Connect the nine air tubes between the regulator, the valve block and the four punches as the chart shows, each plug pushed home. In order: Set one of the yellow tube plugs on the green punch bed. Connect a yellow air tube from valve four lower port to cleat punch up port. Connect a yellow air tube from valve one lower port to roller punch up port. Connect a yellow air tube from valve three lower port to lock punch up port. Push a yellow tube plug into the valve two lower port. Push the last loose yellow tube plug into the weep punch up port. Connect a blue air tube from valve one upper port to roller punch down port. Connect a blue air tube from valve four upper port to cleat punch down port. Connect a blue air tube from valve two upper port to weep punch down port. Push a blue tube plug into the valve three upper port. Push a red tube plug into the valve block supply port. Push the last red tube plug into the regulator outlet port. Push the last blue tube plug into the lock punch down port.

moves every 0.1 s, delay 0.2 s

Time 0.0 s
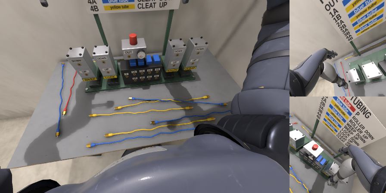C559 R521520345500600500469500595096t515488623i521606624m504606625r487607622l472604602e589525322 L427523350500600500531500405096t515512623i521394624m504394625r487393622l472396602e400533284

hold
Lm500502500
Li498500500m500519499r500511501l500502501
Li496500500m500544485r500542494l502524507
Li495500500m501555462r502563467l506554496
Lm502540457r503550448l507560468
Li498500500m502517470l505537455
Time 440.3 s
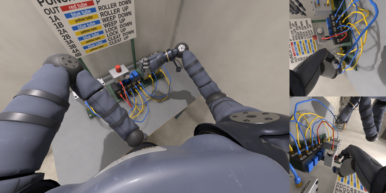C559 R498604365428550549444500417012t515528624i515566625m507544575r490540566l479539560e588604305 L457631294420559510487500401001t515464624i516442625m506455563r490457556l478458551e442551300

L496495510500511500500e480495498
L494496511500511500500e477495497
L494496512500511500500e477494496
L494496511500511499500e476492495
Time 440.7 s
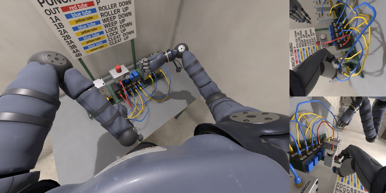C559 R498604365429550549444500417012t515528624i515566625m507544575r490540566l479539560e588605305 L456629299423559523471499404001t515464624i516442625m506455563r490457556l478458551e434549300

L494496510500511499500e475492494
L494497510500512500500e474495492
L494498510500512500500e473495491
L493498510500511499500e472493490
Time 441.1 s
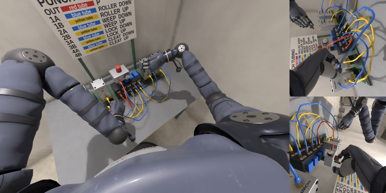C559 R498604365429550549444500417012t515528624i515566625m507544575r490540566l479539560e588605304 L454627305428560536455499411001t515464624i516442625m506455563r490457556l478458551e424546297

L493497511500511499500e471492488
L492498512500511499500e469493485
L492498513500511499500e467494482
L491498514499511499500e466492480
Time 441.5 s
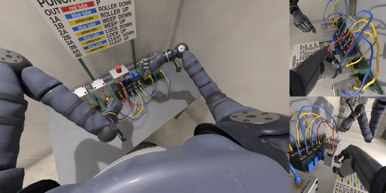C559 R498605365429550549444500417012t515528624i515566625m507544575r490540566l479539560e588605304 L451626310435560547440499420001t515464624i516442625m506455563r490457556l478458551e412544292

L489499514499511498500e465492476
L487500514499510498500e465493474
L488499515498510498500e468495473
L489498514498508498500e473496475
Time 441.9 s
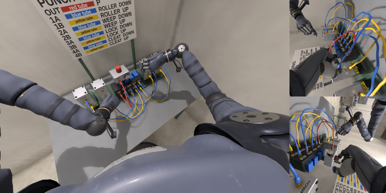C559 R498604365429550549444500417012t515528624i515566625m507544575r490540566l479539560e588605305 L448625316445561557428500431001t515464624i516442625m506455563r490457556l478458551e398540284

L491500510499506498500e480500480
L495500506499504499500e487500487
L498499503e494499494
hold
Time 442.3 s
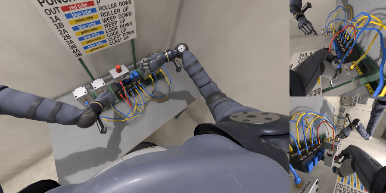C559 R498604365429550549444500417012t515528624i515566625m507544575r490540566l479539560e588605305 L443625322454564562420500440001t515464624i516442625m506455563r490457556l478458551e386539274

hold
hold
L499500500499500499500e497502497
L498500501e494504494
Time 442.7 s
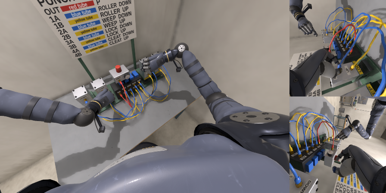C559 R498604365429550549444500417012t515528624i515566625m507544575r490540566l479539560e588605305 L443625323455564562419500441001t515464624i516442625m506455563r490457556l478458551e385539272

L498500503498499499500e493505493
L498501503497499498500e494504493
L497500504497499497500e494502493
L497500504497499497500e494502493
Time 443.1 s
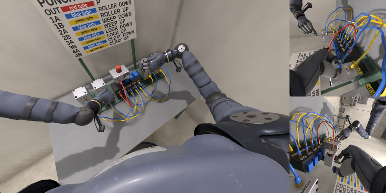C559 R498604365429550549444500417012t515528624i515566625m507544575r490540566l479539560e588605305 L442625324455566560419500441001t515464624i516442625m506455563r490457556l478458551e383540270

L497500504497499498500e496503494
L497500504497499498500e496503494
L497499504497499497500e495502493
L497500503497498498500e496503495
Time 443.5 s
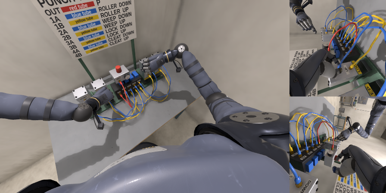C559 R498605365429550549444500417012t515528624i515566625m507544575r490540566l479539560e588605305 L441626325457570556421500439001t515464624i516442625m506455563r490457556l478458551e380542267

L498500502498499499500e497504496
L499499501499500499500e496504495
hold
hold
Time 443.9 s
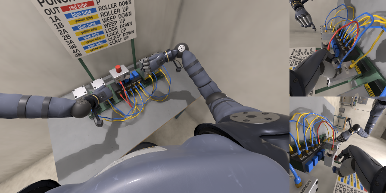C559 R498604365429550549444500417012t515528624i515566625m507544575r490540566l479539560e588605305 L440626326458574553422500438001t515464624i516442625m506455563r490457556l478458551e379542265

hold
L499499500e498502497
L498498500e495504494
L496498502e496505494
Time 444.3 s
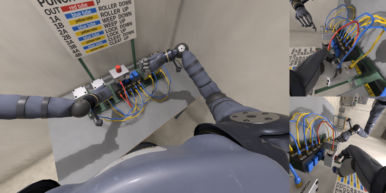C559 R498604365429550549444500417012t515528624i515566625m507544575r490540566l479539560e588605305 L440626327458574553422500438001t515464624i516442625m506455563r490457556l478458551e378543264

L495499504e497505495
L497500504e497505496
L498500503e497506496
L498501504e497508496
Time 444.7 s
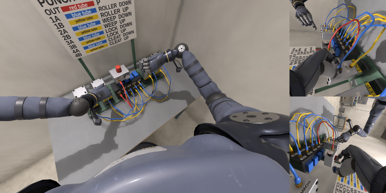C559 R498605365429550549444500417012t515528624i515566625m507544575r490540566l479539560e588605305 L438625328458574553422500438001t515464624i516442625m506455563r490457556l478458551e376545262

L497502505e498508497
L496501505e498506497
L495500505500499500500e497505496
L495500506t500481493i503517493e497506496
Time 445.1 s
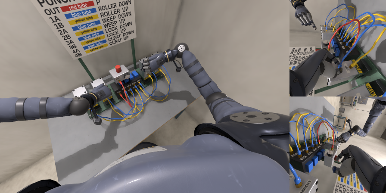C559 R498604365428550549444500417012t515528624i515566625m507544575r490540566l479539560e588605305 L438626328459574553421500438001t517464624i516442625m506455563r490457556l478458551e375548260

Le497506496
hold
L494501505
Li503518493
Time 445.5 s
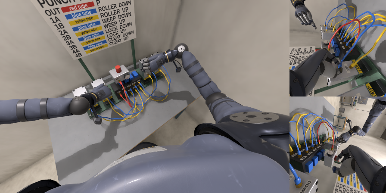C558 R498605365428550549444500417012t515528624i515566625m507544575r490540566l479539560e588605305 L438626329459575552422500438001t518464624i516442625m506455563r490457556l478458551e374551259

Lt498480493
Li503519492
Lt498481493
hold
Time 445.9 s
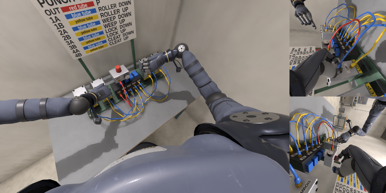C558 R498604365428550549444500417012t515528624i515566625m507544575r490540566l479539560e588605305 L438626329459575552422500438000t518464624i516442625m506455563r490457556l478458551e374551259

L496501504t497483493i503518493
L497501502i503517493
L499501500t497483494
L501501499
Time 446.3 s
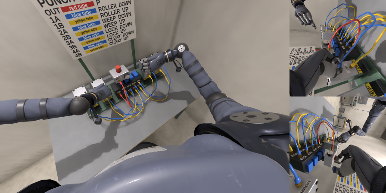C558 R498604365428550549444500417012t515528624i515566625m507544575r490540566l479539560e588605305 L438626329458575552422500438000t517464624i516442625m506455563r490457556l478458551e374551259

L502501499t500481493i504519492
hold
Lt503481493i503518493
L502499500
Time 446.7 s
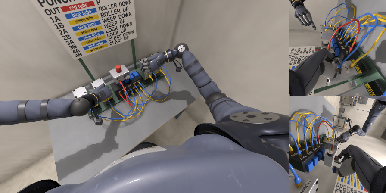C559 R498605365429550549444500417012t515528624i515566625m507544575r490540566l479539560e588605304 L439626327458574552422500437000t514464624i518443625m506455563r490457556l478458551e374552259

hold
Lt508485495i499514494
L499500500
Lt510487496i499513494
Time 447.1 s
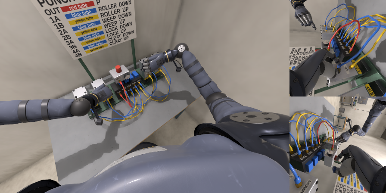C559 R498605365429550549444500417012t515528624i515566625m507544575r490540566l479539560e588605304 L439626328458574552422500438000t510461623i520445625m506455563r490457556l478458551e374552259

hold
Lt509487496i499512495
hold
hold
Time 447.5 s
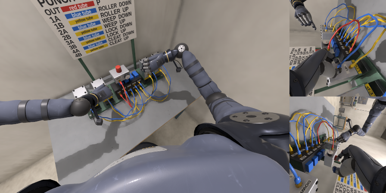C559 R498605365429550549444500417012t515528624i515566625m507544575r490540566l479539560e588605305 L439626328458574552422500438000t515463624i518443625m506455563r490457556l478458551e374552259

Lt501485495
hold
hold
hold
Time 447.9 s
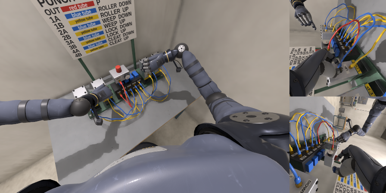C559 R498605365429550549444500417012t515528624i515566625m507544575r490540566l479539560e588605304 L439626328458574552422500438000t518464624i516443625m506455563r490457556l478458551e374552259

L500499499500501500500
L500499499499502499500
L500499499498504499500
L500500499497505499500t500486495i502512496
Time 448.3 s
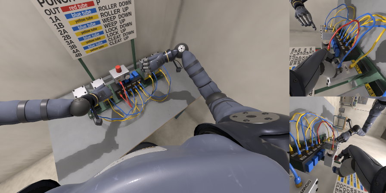C559 R498605365429550549444500417012t515528624i515566625m507544575r490540566l479539560e588605304 L439626327459574552421500438000t517463624i516443625m506455563r490457556l478458551e374552259

L499500499497506498500
L499500499497506498500
L499500499497506498500t501488496
L499499499497506498500i502512496
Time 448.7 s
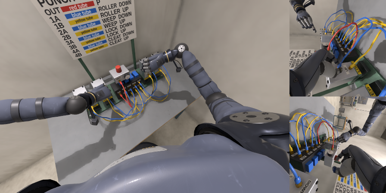C559 R498605365429550549444500417012t515528624i515566625m507544575r490540566l479539560e588605304 L439626327464577552417499445000t516463624i516443625m506455563r490457556l478458551e373549257

L499499499497506498500t501489496i502511496
L500498500497505498500
L500499500498504499500t501490497i502510496
L500499501499503499500
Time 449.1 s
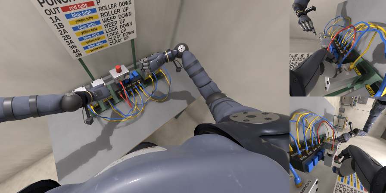C559 R498605365429550549444500417012t515528624i515566625m507544575r490540566l479539560e588605305 L439626327471581552412499452000t516463624i516443625m506455563r490457556l478458551e372546255

Lt501488496i502511496
Lt501486495i501513495
Lt502485495i502514495
hold
